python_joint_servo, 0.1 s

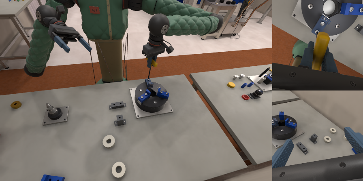R joints 34 30 -23 143 -136 78 -8, 620 -63 341, 67 65 -36, 74 -52 44, 110. L joints 75 63 -70 129 -91 100 91, 592 282 224, 0 0 -100, 45 -89 0, 17. Torso joints 681. Camera 1131 113 648, -64 12 -76, 11 99 6
right.servo_j([0.586, 0.517, -0.400, 2.494, -2.369, 1.365, -0.148])
right.gripper.move(0.110)
left.servo_j([1.312, 1.103, -1.214, 2.254, -1.585, 1.738, 1.594])
left.gripper.move(0.017)
torso.move(0.681)

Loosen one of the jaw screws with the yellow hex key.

right.servo_j([0.585, 0.518, -0.400, 2.494, -2.370, 1.365, -0.148])
left.servo_j([1.305, 1.103, -1.205, 2.257, -1.588, 1.742, 1.124])
left.gripper.move(0.000)
